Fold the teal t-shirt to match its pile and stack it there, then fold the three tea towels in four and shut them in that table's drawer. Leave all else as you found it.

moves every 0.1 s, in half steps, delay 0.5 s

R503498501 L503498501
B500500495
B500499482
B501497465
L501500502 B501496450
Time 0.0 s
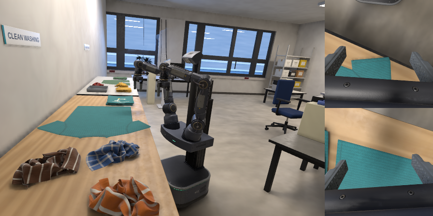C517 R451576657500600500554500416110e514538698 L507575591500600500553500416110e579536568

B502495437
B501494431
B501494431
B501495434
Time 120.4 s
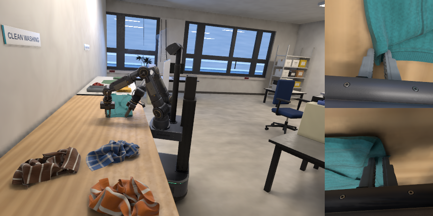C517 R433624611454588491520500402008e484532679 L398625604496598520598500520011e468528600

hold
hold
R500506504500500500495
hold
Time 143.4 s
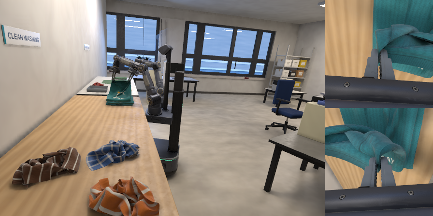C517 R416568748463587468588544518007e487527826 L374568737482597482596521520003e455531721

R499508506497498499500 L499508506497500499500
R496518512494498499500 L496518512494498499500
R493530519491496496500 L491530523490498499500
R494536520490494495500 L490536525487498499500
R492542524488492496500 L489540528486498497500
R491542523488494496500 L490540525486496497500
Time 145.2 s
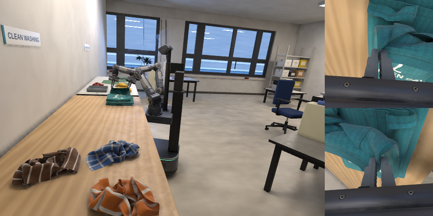C517 R411593761476580445590540519007e488532837 L368592752489590458596521520003e444549740

L500510504
R502504499 L502504499500500500500
hold
hold
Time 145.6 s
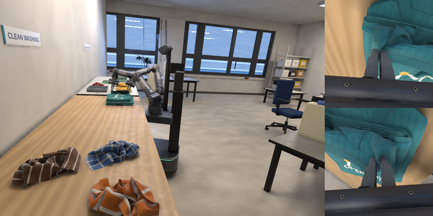C517 R410603765481577439591538519007e483537843 L366602756491588453596521520003e440557745

hold
hold
R501498497 L501500494
hold
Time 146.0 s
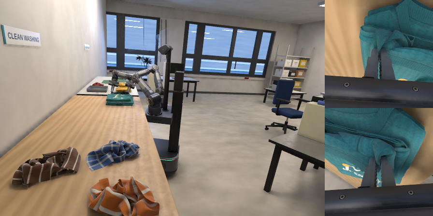C517 R409606766482575437591538519007e482539845 L366606758492586450596521520003e438561747

R501500497 L501498494
hold
hold
R502498496500498500500
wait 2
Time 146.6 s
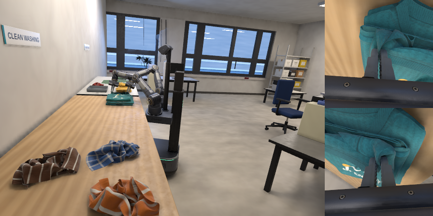C517 R409606766482575437591538519007e482539845 L366606757492586450596521520003e438560747

R502500503496500498500 L499500503
R501502509495498496500 L498502508500500504500
R501502516493496493500 L497504514502500506500
R500502519490496492500 L496502517503502508500
R500502522489496490500 L495502518503502508500
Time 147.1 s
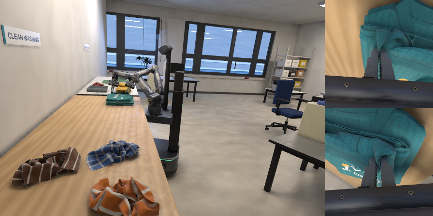C517 R409606766482575436591537519007e481539845 L366606757492586450596521520003e439560747

R502502522490496492500 L495502518502502506500
R502502515491496494500 L495500515502500506500
R503502508495498496500 L496500509
R502500503
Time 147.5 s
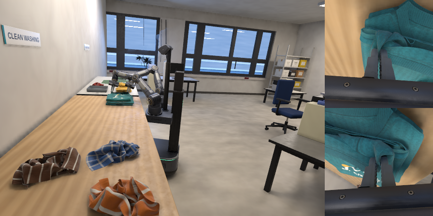C517 R409606768486573433592535519007e480543849 L365606759489586451595523520003e439561748

hold
hold
hold
hold
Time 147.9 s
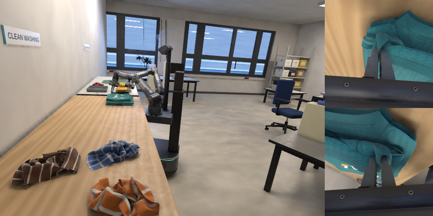C517 R409607772492568428593531519007e479547853 L364607763485586452594527520003e438563749

R505500497500500500505 L498500497501500502514
R507500496500500500517 L497502495501500502521
R507502496
R505502497500498500529 L498502494500500500523
R505502497 L498502494
R503498498502500499506 L500500496
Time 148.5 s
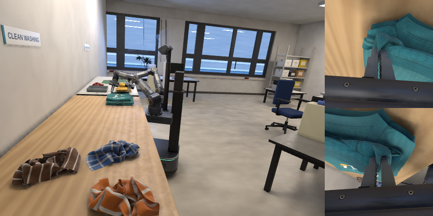C517 R409607773492568428593531519007e479547853 L364607764485586452594527520003e438564749

R503488505504502502500 L500488500504502502500
R501476516508504505500 L500474504507504507500
R503462519512504507500 L503460505511504510500
R505454518515506509500 L506450506515504512505
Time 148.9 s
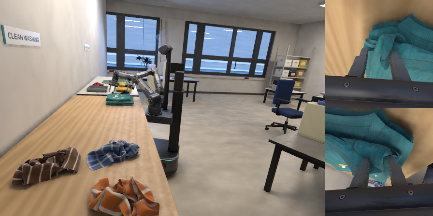C517 R410608772493568427593531520036e480547853 L363608763485586452594528520036e438564749

R508452512521508510504 L506448501516506511500
R512450507524508508500 L508450497518508510500
R515450502524510508497 L507454493518508510500
R516452499524510508500 L508454490518506510505
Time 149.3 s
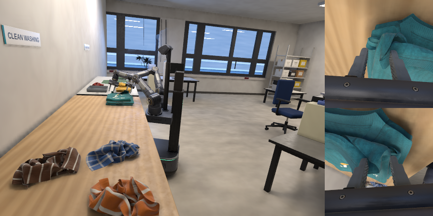C517 R410605775490571430593532519037e482544852 L362605764481587455594530519036e439562748

R517464496519508507500 L508464490513506509505
R512474497513504506507 L504476491509504506505
R508486497507502503500 L503488493
L502496496503500501497
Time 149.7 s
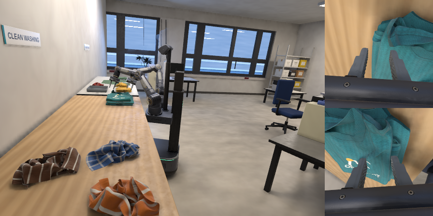C517 R412595777482579442592535519041e492535844 L363594764473590467592534519036e445551745

hold
L502498499500500500500
hold
hold
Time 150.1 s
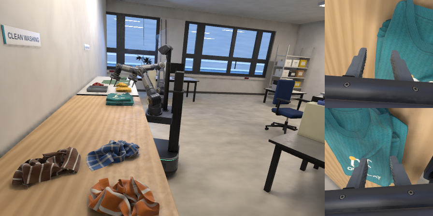C517 R414588777475585453591538519038e501528834 L364588763467591475591538519041e452542739

L501498497
R503490498e497494507 L501490497e499494503
R503478498e497482507 L501478497e499482503
R502472499e498474504 L502472499e499474503
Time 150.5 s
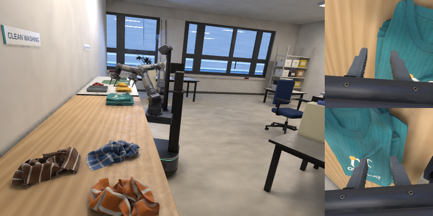C517 R414588777475585453591537519038e501528834 L364588763467591476591538519038e452542739

R502480499e497480502 L503480498e498480501
Re497492502
R501496497 L501496497
R501494497 L501494497
R502492499 L502492499
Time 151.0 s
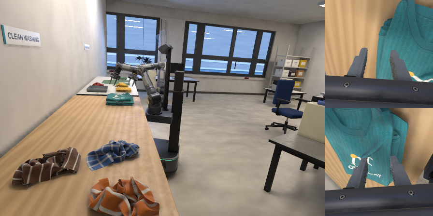C517 R415585777475585453591538519038e501526834 L364585762467591476591538519038e452540739

R503492498e500492500 L502492499e498494501
R503492498e498490501 L503492498e498490501
R501490497e497490502 L502490496e498490501
R502490499e497492502 L501490497e498492501
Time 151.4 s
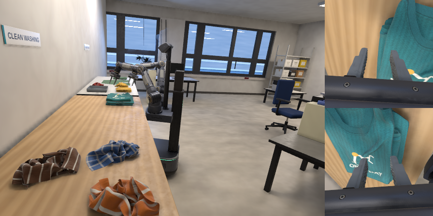C517 R414583777475585453591537519038e501524834 L364583762467591476591538519038e452537739

R502488499e498490501 L501488497e498492501
R503490498e498492501 L502488499e498492501
R502490496e497492502 L502488499e498492501
R502490499e497492502 L502490499e497492499
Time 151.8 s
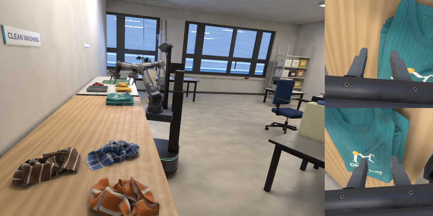C517 R414582777475585453591537519038e501522834 L364582762467591475591538519038e452536739

R502490499e498492501 L502492496e497492499
R502492499e498494501 L502492496e498494501
R502494496 Le498496501
R501496497 L502494499
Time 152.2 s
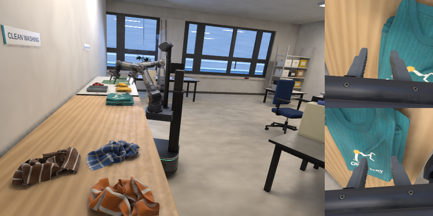C517 R414580777475585453591537519038e501520834 L364580763467591476591538519038e452534739

R502496499
hold
hold
hold
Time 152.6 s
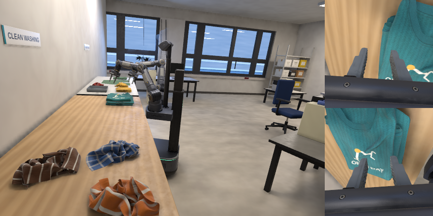C517 R414578777475585453591537519038e501519834 L364578762467591476591538519038e452532739

hold
B500504501
B499509504
B498516506
B497522509
B497527511
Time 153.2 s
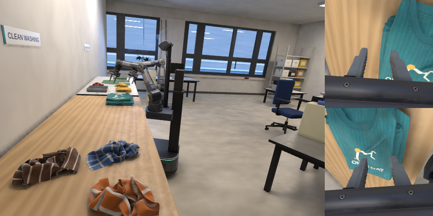C517 R414578777475585453591537519038e501518834 L364578762467591476591538519038e452532739

B496533513
B496538515
B495544517
B494549520
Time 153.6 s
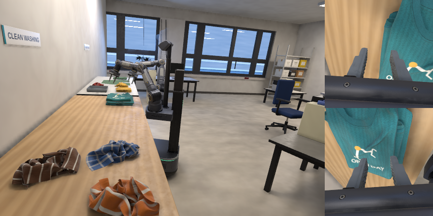C517 R414578771475585453590538520038e499518828 L364578756468591475591538520038e452532732

B494553521
B493558523
B492563525
B492565526
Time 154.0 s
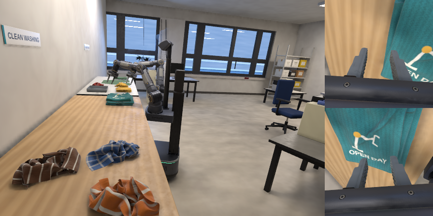C517 R413578756477585452590538523038e496518817 L363578739468591474590538523038e452532720

B492568527
B491571528
B490574529
B490576530
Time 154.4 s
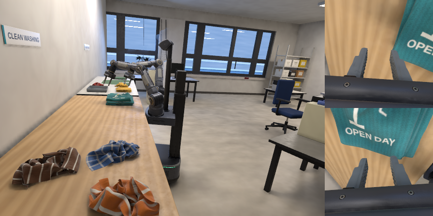C517 R411578728480585451588537528038e492518794 L363578708470591472588538528038e453532694

B490577531
B490577531
B490576530
B490577531
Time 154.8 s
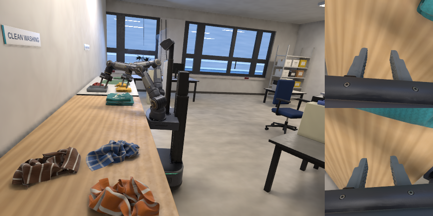C517 R413578692484585449586537535038e488518764 L366578669472591470586538535038e457532662

B490576531
B490575530
B491573529
B491571528
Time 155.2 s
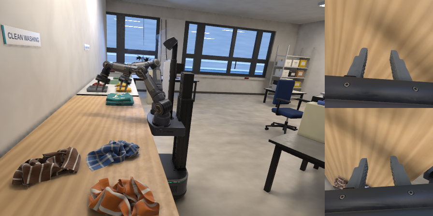C517 R418578651488585448582537543038e486518730 L373578624475591468582538543038e464532625

B491569527
B492567526
B492563525
B493558524
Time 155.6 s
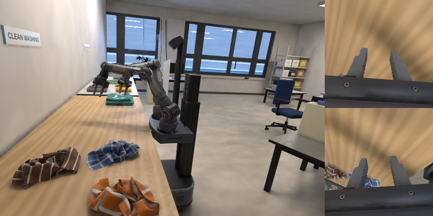C517 R426578612493585447578537550038e487518696 L384578580478591466578538550038e474532589

B493553522
B494549519
B495546518
B496539516
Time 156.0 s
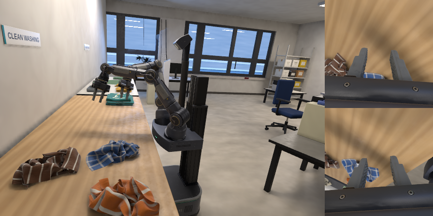C517 R437578576497585447574537556038e491518665 L397578542481591464574538556038e487532558

B496534514
B496529511
B497522509
B498516506
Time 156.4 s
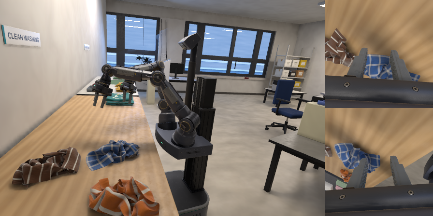C517 R447578549500585447570537560038e495518641 L410578512483591463571538560038e498532534

B499510504
hold
hold
hold
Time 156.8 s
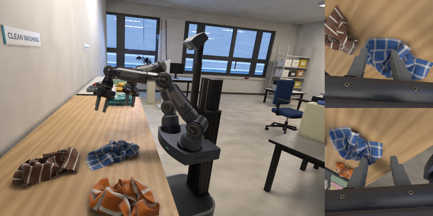C517 R455578531503585447568537563038e499518625 L419578493485591462568538563038e506532518

hold
hold
R502498499503502498500 L510498489501506497500
R500500500505504497504 L515500479504514495503
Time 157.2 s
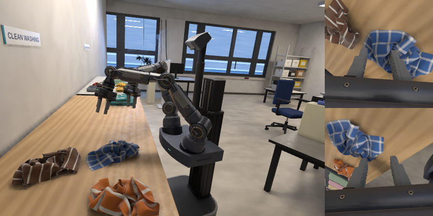C517 R457578526503585447567537564038e500518620 L422578487485591462567538564038e509532514

R499500498507504493500 L523498469506522491500
R496500498509506492500 L528498463507526488500
R494500499511508491497 L532498461509530487500
R494502499511508491500 L532500461509530487503
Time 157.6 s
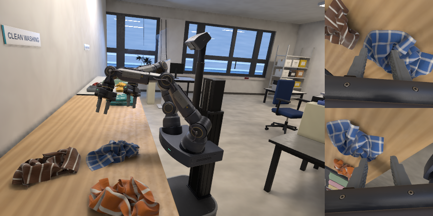C517 R457578526503585447567537564038e500518620 L422578487485591462567537564038e509531513

R492504495511506491500 L534500464509530487495
R490506495511506491500 L535500466507530488500
R491508496511508491500 L537498469507530488500
R489508498511508491500 L538498471509528487504
